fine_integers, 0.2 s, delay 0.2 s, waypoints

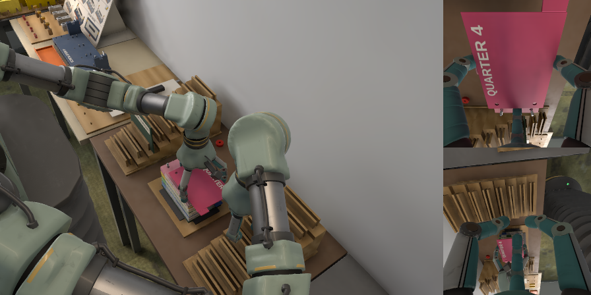R 416 -283 255, 0 0 -100, -81 59 0, 28, tips 0 -22 147, 19 11 147, -19 11 146. L 462 -45 108, 1 0 -100, -88 -48 0, 117, tips 0 63 148, 58 -36 146, -59 -34 147. Base. Camera 137 -542 870, 43 53 -73, 81 -58 5
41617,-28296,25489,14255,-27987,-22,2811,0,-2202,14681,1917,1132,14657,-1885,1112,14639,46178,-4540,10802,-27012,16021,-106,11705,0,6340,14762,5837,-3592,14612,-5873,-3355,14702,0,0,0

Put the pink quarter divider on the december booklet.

41632,-28248,25461,14209,-27997,-67,3861,0,-3052,14681,2617,1532,14657,-2635,1512,14639,46239,-3552,10741,-27006,16009,-155,10212,0,5341,14787,5272,-2924,14746,-5472,-2988,14839,19,-13,-2
